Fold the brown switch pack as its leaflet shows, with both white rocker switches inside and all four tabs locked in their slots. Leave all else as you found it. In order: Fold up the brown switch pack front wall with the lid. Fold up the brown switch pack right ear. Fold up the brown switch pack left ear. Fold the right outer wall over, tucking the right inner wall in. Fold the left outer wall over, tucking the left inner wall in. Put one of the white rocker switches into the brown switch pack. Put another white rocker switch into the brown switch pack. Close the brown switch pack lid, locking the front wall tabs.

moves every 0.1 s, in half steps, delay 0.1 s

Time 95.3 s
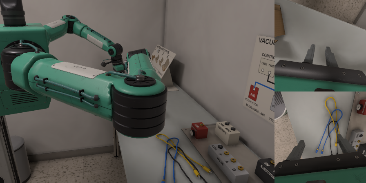C522 R513596423520598494593483532090e493543331 L473614569513599505465500594029e389524605

R532466401501500503500
R532466401501502503504
R530466400502502501500
R530466400502500501505
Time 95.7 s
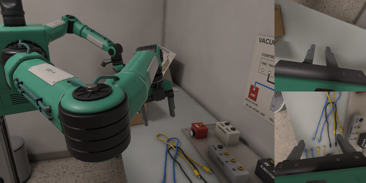C522 R520589402518598495593484532094e476541315 L473614569513599505465500594029e389524605

R532472401502500501500
R534478400502500501500
R538488401502500501500
R540496402502502501500
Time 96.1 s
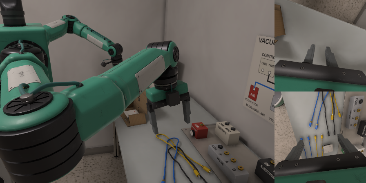C522 R527584381517598498594484532095e461541307 L473614569513599505465500594029e389524605

R542506402502502501500
R544510403502500501500e471504486
R546514404502500501500e480506489
R546516404502500501500e487504494
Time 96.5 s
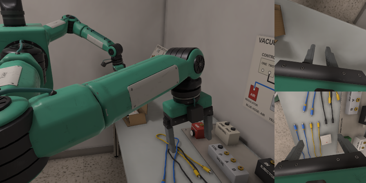C522 R537586360516599499594485531095e454541303 L473614569513599505465500594029e389525605

R546522408502500501500e495500496
R544534416502500501500e504500499
R543558437502502501500e516500503
R540580463502502501500e526502511
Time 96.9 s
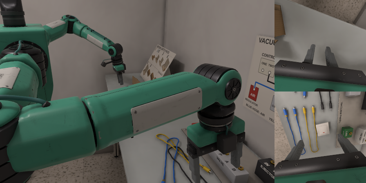C522 R547592340515599502594485531095e453541303 L473614569513599505465499594029e389525605

R534596488502500501500
R526598505502500501500
R518586510502500501500
R514566509
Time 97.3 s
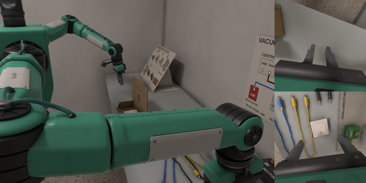C522 R554613337513599503594486530095e460542306 L473614569513599505465499594029e389525605

R506536506
hold
hold
hold
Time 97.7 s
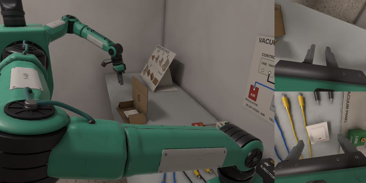C522 R555620338513599504594486530095e462543307 L473614569513599505465499594029e389525605

hold
hold
R497496503
hold
R497496503
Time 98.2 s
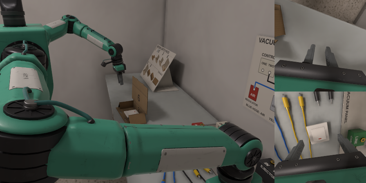C522 R555620338513599504594486530095e462542307 L473614569513599505465499594029e389525605

hold
hold
hold
R496522499502500501496
R495544496502498501500
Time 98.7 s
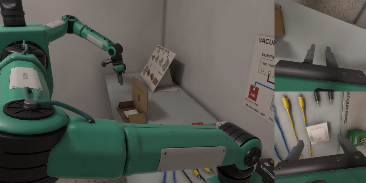C522 R555621339513599504594486530091e462543307 L473614569513599505465499594029e389525605

R497552497
R502548501
R503536503
R501524503
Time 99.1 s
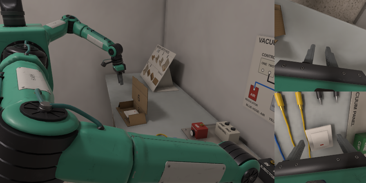C522 R556632338513599505594486531091e465544309 L473614569513599505465499594029e389525605

R498512499
hold
hold
R497496501501500498473
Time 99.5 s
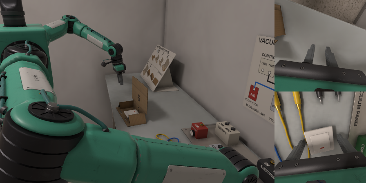C522 R556634338513599505594486531091e466544309 L473614569513599505465499594029e389525605

hold
R497496501500500500500
hold
hold
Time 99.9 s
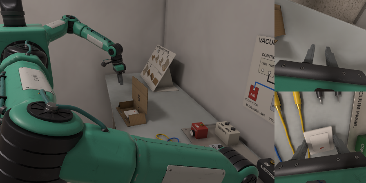C522 R556634338513599505594486531070e466544309 L473614569513599505465499594029e389525605

R497498501500500500493
R497498501500500500504
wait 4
R497466501
R496434505
R489418520
R477424541
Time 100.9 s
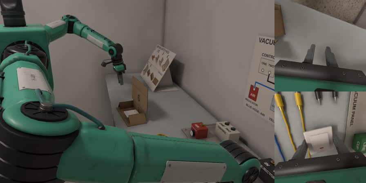C522 R556625339513599505594486530070e463543307 L473614569513599505465499594029e389525605

R468450569
R459480589500498500500
R455498601
R453498605
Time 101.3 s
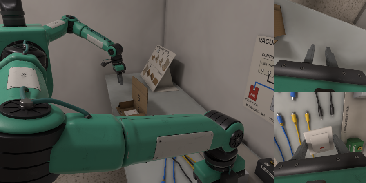C522 R549617354513599505594486531070e462542307 L473614569513599505465499594029e389525605

R454496603
R454496603501500498500
R454498603e536504519
R453498600e542502525
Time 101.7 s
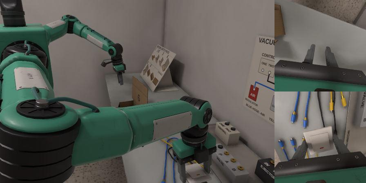C522 R540617376514599505594485531070e468544310 L473614569513599505465499594029e389524605

R454496603502498501500e549504530
R454496603e553508535
R454496603e559506544
R452496602
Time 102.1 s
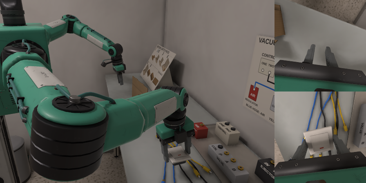C522 R530617398514599505594485532070e478544317 L473614569513599505465499594029e389525605

R453498600
R453498600501498498500
R454498603
R455498601
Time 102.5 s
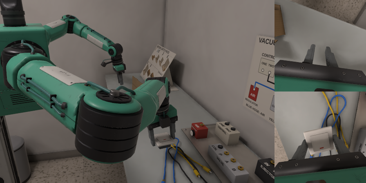C522 R521617420515599505593484533070e492547330 L473614569513599505465499594029e389524605

R455498601e566508586
R454496603
R453496600
R453498600
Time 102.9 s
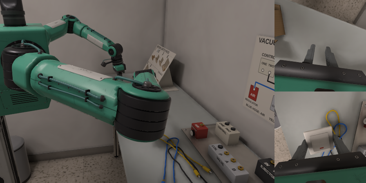C522 R512617442515599505593484533070e505549350 L473614569513599505465499594029e389524605

R455498599503498499500
R455496601e539510609
R453496600e533504619
R455496601
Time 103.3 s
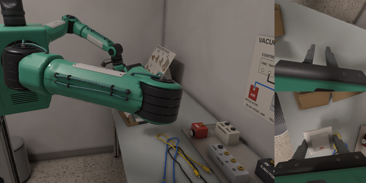C522 R503617464515599506593483533070e514551373 L473614569513599505465499594029e389524605

R453498600
R454498598
R455498599
R456496597501498498500
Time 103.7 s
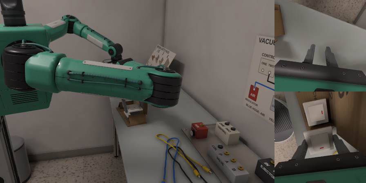C522 R493617485515599506593484533070e516554398 L473614570513599505465500594029e389524605

R454496598
R454498596
R461498582
R472496562
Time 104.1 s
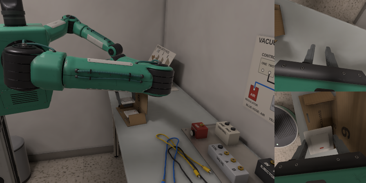C522 R484617507516599506592483534070e513556421 L473614570513599505465500594029e389524605

R485496533
hold
hold
hold
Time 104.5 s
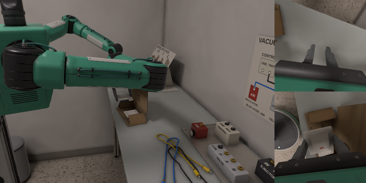C522 R481616513516598506592483534070e512556426 L473614570513599505465500594029e389524605

hold
hold
hold
R499500496
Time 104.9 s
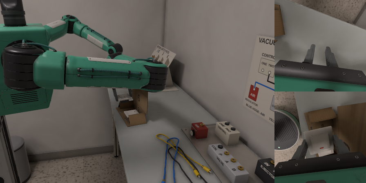C522 R481616513516598506592483534070e512556426 L473614570513599505465500594029e388524605

hold
R499498496
hold
hold
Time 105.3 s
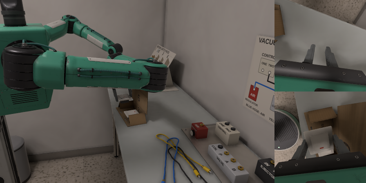C522 R481617513516598506592483534070e512556425 L473614570513599505465500594029e389524605

R504518499
R511538504
R514548503
R514548503
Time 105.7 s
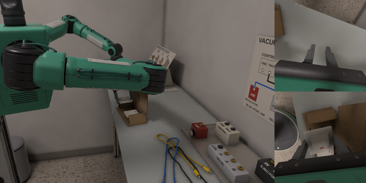C522 R483623514516599506592483534070e511559425 L473614570513599505465500594029e389524605

R512540502
R508534503
R506522500
R503514499500500500510
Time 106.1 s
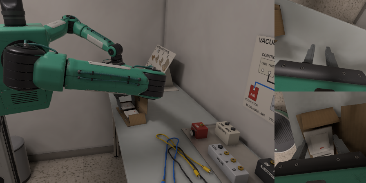C522 R486631515516599506592483534070e510563425 L473614570513599505465500594029e389524605

R501506498
hold
hold
R499496497
R495486496
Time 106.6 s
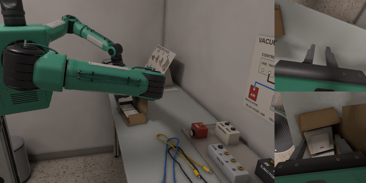C522 R486632515516599506592483534080e510564425 L473614570513599505465500594029e389524605

R491470495
R486440491
R480410489500500500486
R480394489499500504500
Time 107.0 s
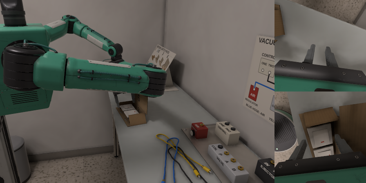C522 R483620513516599506592483534079e512558425 L473614570513599505465500594029e389524605

R484390490497500509475
R497390490495500513500
R510388489495500515489
R527394488495500515500
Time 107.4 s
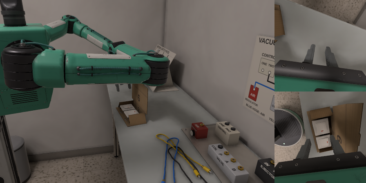C522 R483597512508600504594492534042e513547424 L473614570513599505465500594029e389524605

R545406492494500513500
R571432501495500509500
R592462510498500506500
R605484515
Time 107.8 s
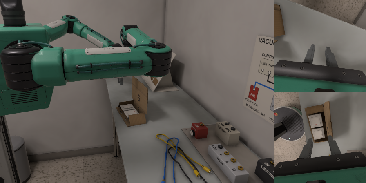C522 R497582513500600501594500535043e514540422 L473614570513599505465500594029e389524605

R607496516500500500497
R599514515
R584532514
R548554508
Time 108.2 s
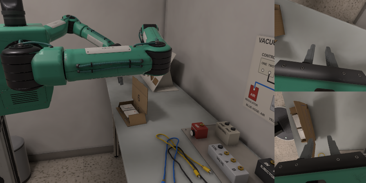C522 R518585516499600500594501535040e513540423 L473614570513599505465500594029e388524605

R513566500501500498507
R475548487
R448516478501500498526
R431500472
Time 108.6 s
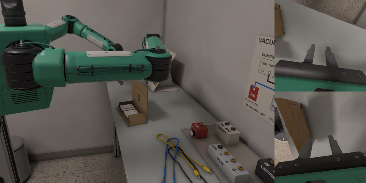C522 R515594515500600500594500535066e514545421 L473614570513599505465500594029e388524605

R426502470500500500519
R435508473
R452510479
R473508486
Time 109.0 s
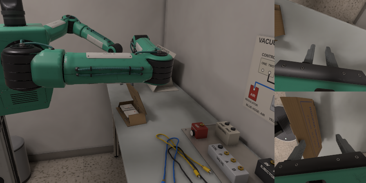C522 R502596510501600500594499535085e515547418 L473614570513599505465500594029e388524605

R489502494
hold
hold
R478518490500500500518
R460538482500500500525
